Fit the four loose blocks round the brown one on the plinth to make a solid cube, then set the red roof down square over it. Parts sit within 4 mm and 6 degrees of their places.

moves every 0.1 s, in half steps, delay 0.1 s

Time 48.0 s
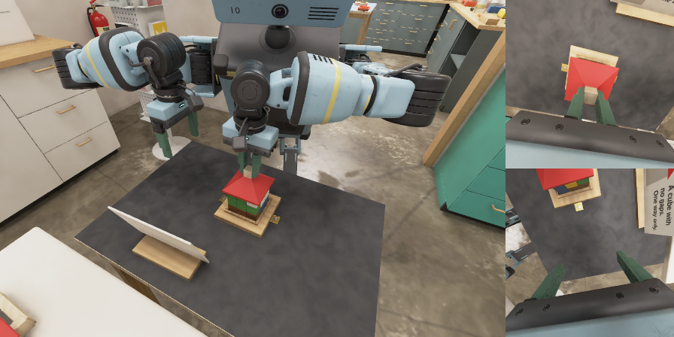C542 R455589370500600500456500410096e388554402 L499596351500600500410500544021e576546353

L500500500500500500515
L500500500500500500513
hold
hold
L500498500
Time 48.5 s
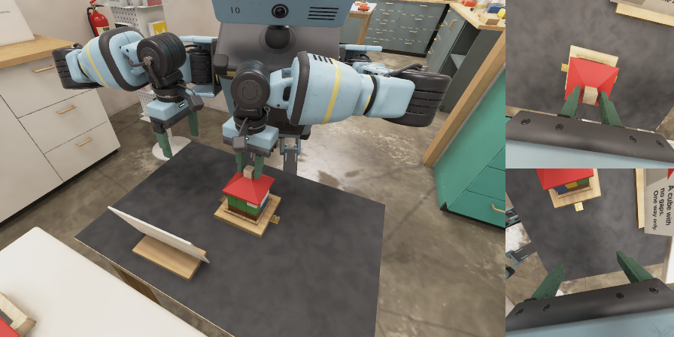C542 R455589370500600500456500410096e388554402 L499596351500600500410500544034e576546353

L502490499
L504474500
L514450503
L535428512500500500516
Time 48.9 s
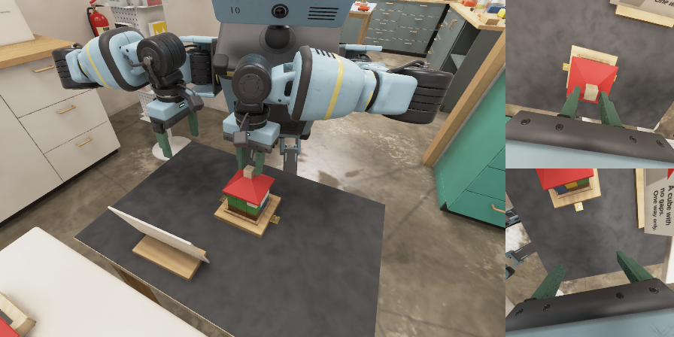C542 R455589369500600500456500410096e388554402 L500592351500600500410500544034e576545353

L570414527
L600418537500500500528
L611434539
L596460534
